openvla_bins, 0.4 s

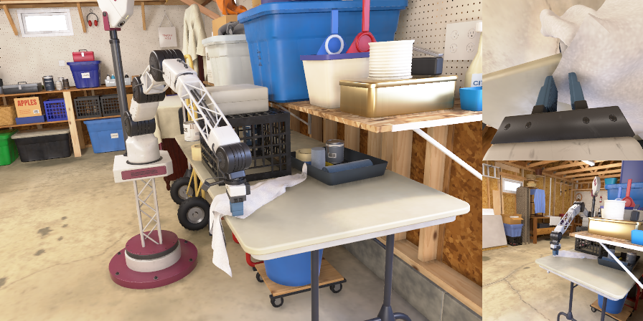R -15 171 1299, 5 96 28, -19 -27 94, 22. Camera 1270, -6 -96 -27

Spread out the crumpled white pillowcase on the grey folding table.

128 128 128 128 128 129 27
